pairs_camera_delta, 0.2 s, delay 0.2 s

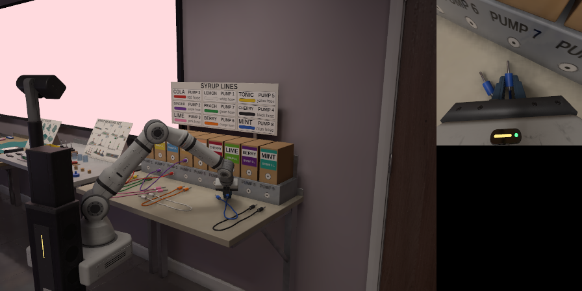R 47 257 1874, 5 67 74, 100 1 -8, 17. Base. Camera 639, 0 -98 -20

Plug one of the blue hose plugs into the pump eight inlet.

position x=+22 y=-25 z=-47 rotation rx=-1.7 ry=+16.3 rz=+3.5 grip=-16 | base forward=+0 left=+0 turn_left=+0.0
